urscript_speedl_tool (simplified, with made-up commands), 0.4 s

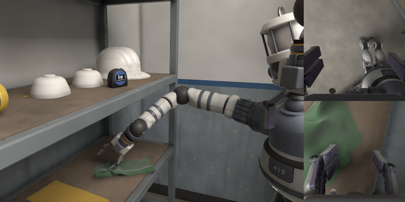R -207 517 1016, -64 73 23, -69 -68 24, 71. L 269 174 418, 0 100 0, -39 0 92, 120. Camera 1309, 0 23 97, 100 0 0

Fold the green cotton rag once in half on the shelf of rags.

right: speedl(in_tool([0.043, -0.023, -0.022, 0.00, 0.45, -0.50]), a=5)
right: rq_move(103)
left: speedl(in_tool([0.000, 0.000, 0.000, 0.00, 0.00, 0.00]), a=5)
left: rq_move(0)
